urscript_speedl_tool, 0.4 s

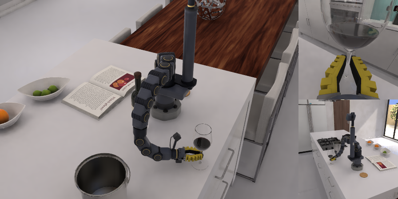R 175 1025 917, 100 8 3, 3 0 -100, 3. Camera 1088, -2 62 78, 100 3 0

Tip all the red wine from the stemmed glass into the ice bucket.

speedl(in_tool([0.073, 0.001, -0.006, 0.00, 0.00, 0.00]), a=5)
rq_move(254)
